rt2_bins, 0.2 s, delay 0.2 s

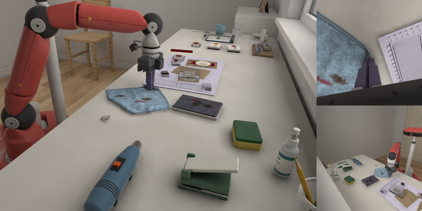R 249 461 753, 0 0 -100, -60 80 0, 2. Camera 1025 84 1134, -78 42 -47, 45 89 3

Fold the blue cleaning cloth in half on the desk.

0 140 114 144 128 128 128 255
